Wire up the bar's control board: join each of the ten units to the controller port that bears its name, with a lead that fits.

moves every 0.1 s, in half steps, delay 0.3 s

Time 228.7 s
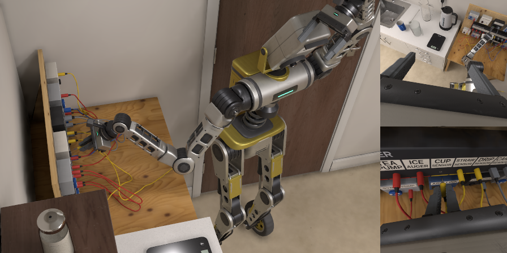C546 R410875578425567502475469592012e509880570 L600730555439567456451512586110e653750619

R470502495
R480500496
R480498494
R472500493
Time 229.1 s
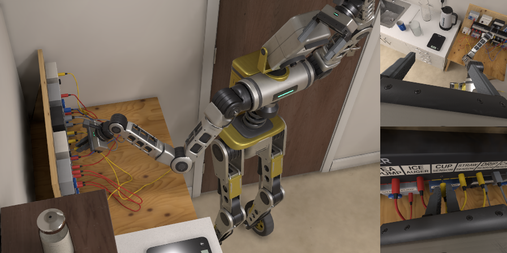C546 R406875577426568502474469592012e506878571 L600730555439567456451512586110e653750619

R469500491
R467498491
R469500491
R478500494
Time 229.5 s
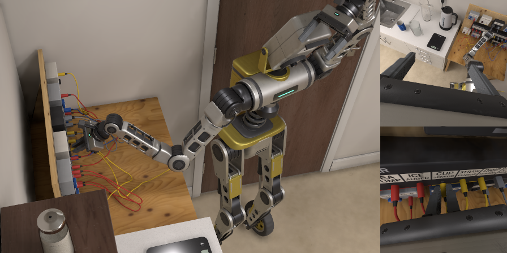C546 R404875577428569502474470592012e504877570 L601730556439566456451512586110e653750619

R490500497 L492500499
R500500500
R502500500
L502500500
